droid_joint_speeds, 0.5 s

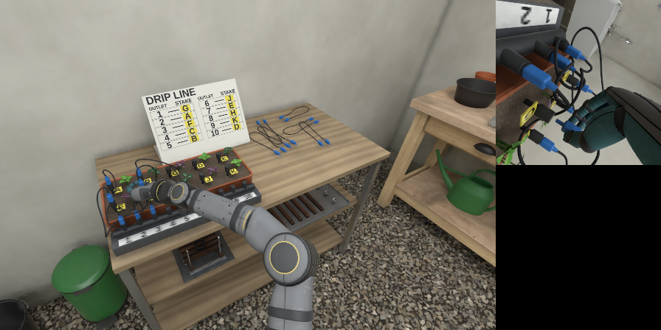R joints -139 -56 -108 82 2 8 -134, 699 126 991, 95 1 -32, 0 100 1, 7, tips 13 29 104, 18 48 105, 3 49 105. Torso joints 436. Base. Camera 31 66 1544, 71 -32 -63, -40 -91 0

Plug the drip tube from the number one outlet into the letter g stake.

[-0.04, 0.04, -0.06, -0.03, 0.01, 0.05, 0.05, 1.00, 0.000, 0.000, 0.000, 0.000, 0.000, 0.000, 0.000, 0.000, 0.000, 0.000, 0.000, 0.000, 0.000]
